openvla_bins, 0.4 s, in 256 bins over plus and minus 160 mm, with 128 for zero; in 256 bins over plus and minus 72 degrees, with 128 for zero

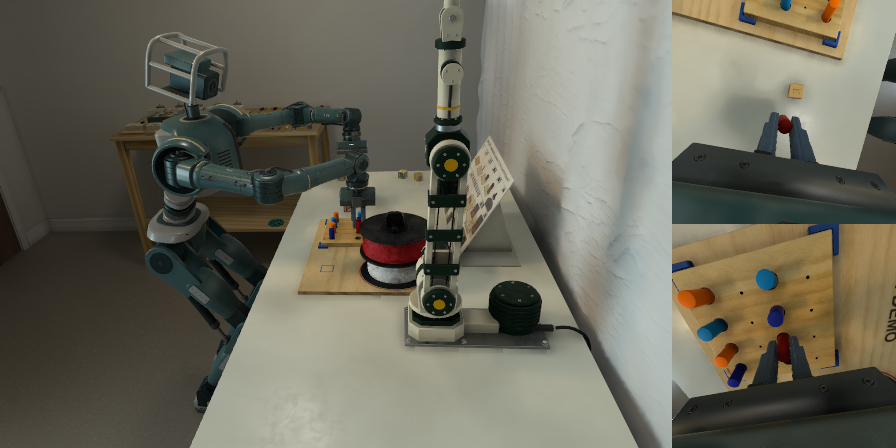R 74 0 1658, 5 90 43, 99 -1 -10, 17. L 62 -186 1895, 3 99 10, -99 2 12, 16. Base. Camera 786, -6 -90 -44

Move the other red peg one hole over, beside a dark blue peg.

128 136 132 128 128 128 0 128 128 128 128 128 128 1 128 128 128
